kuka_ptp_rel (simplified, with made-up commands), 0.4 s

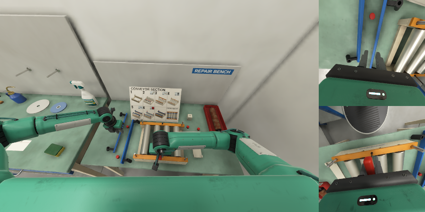R joints 43 21 -86 122 -135 100 99, 320 -7 1012, 0 0 -100, 8 100 0, 15. L joints 65 57 -98 108 71 -61 50, 484 275 987, 0 -14 -99, -8 -99 14, 24. Torso joints 886. Base. Camera 133 1 1674, 65 -1 -76, -1 -100 0

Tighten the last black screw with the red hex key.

R: GRIP(0.0)
L: PTP_REL {A1 -7.10, A2 -2.40, A3 0.41, A4 -8.53, A5 7.84, A6 12.95, A7 -11.08}
